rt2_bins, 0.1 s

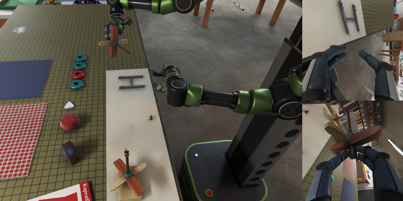R 671 -273 233, 25 96 -10, 30 2 95, 13, tips 0 -16 145, 12 15 145, -12 14 146. L 470 -112 116, 18 -71 -68, -32 -70 64, 31, tips 0 24 146, 12 -23 146, -12 -23 147. Base. Camera 638 618 712, -13 -71 -70, -99 14 4

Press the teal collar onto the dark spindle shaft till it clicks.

0 128 128 128 128 128 128 255 128 128 128 128 128 128 128 128 128 135 135 125 140 134 131 193 128 128 128 128 128 128 128 128 128 128 128 128
